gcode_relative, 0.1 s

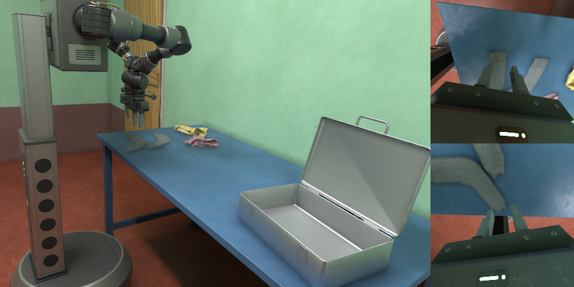R 323 -24 136, 0 0 -100, 27 -96 0, 37. L 392 230 123, 5 0 -100, 99 -13 5, 37. Base. Camera -301 -1501 541, 57 77 -29, 81 -58 8

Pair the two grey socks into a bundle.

T1 G91 G1 X-3.5 Y2.2 Z-8.2 A-0.2 B0.0 C1.9 S36.9
T2 G91 G1 X-1.4 Y-3.0 Z-6.8 A0.1 B0.4 C1.1 S36.9
